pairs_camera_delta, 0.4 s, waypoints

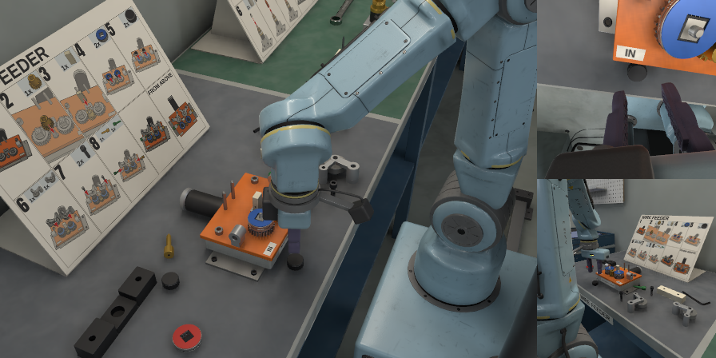R 37 92 849, 2 75 66, 5 -66 75, 34. Camera 698, -3 -75 -66

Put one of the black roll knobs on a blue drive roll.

position x=+2 y=+37 z=+32 rotation rx=+0.0 ry=+1.4 rz=+1.2
